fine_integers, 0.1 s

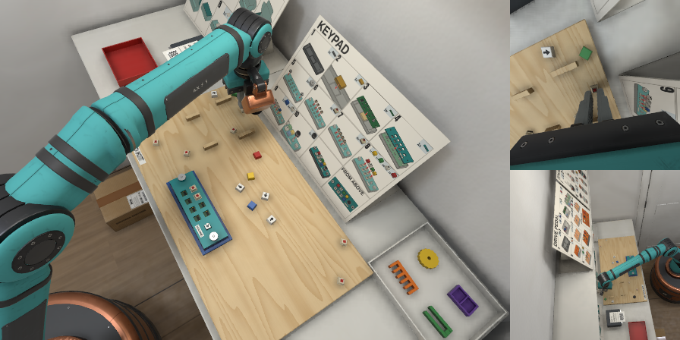R 878 313 59, 0 0 -100, 98 -19 0, 9. Camera 549 -165 721, 31 37 -87, 84 -54 7
87846,31259,5856,-24189,-20012,-37,943

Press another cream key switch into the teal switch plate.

87812,31210,4430,-24203,-19984,-49,972
